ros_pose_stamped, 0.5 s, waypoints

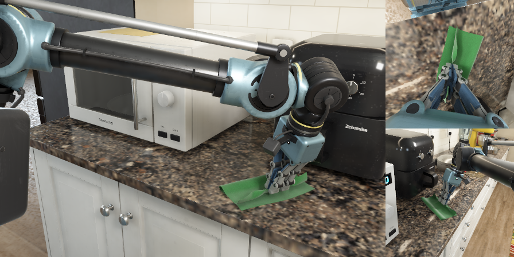R -276 -491 34, 30 -17 -94, 82 -46 34, 2. Camera -535 197 434, 54 -76 -36, -82 -58 0
pose: {position: {x: -0.2763, y: -0.4911, z: 0.0336}, orientation: {x: 0.851, y: 0.496, z: 0.089, w: 0.149}}
gripper: {position: 0.0017}

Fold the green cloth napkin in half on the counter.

pose: {position: {x: -0.2758, y: -0.4905, z: 0.0539}, orientation: {x: 0.854, y: 0.498, z: 0.078, w: 0.128}}
gripper: {position: 0.0349}
